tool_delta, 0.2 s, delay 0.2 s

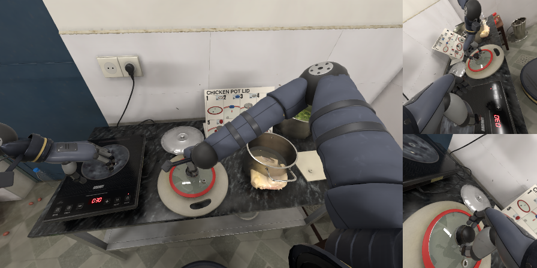R -38 506 345, 1 100 0, -34 0 94, 48, tips 15 15 124, 23 78 125, 6 78 125, -10 41 64, -22 40 57. L -320 405 255, 0 100 0, -84 1 -55, 60, tips 15 -10 125, 21 -84 125, 4 -84 125, -12 -85 122, -27 -87 109. Base. Head -18 43. Camera 578, 0 68 73, 100 0 0

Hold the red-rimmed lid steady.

R499500500499500416501t500500500i500500500m500500500r500500502l500500502 L500500500500500500500t500500500m500500500r500500500l500500500 B500500500
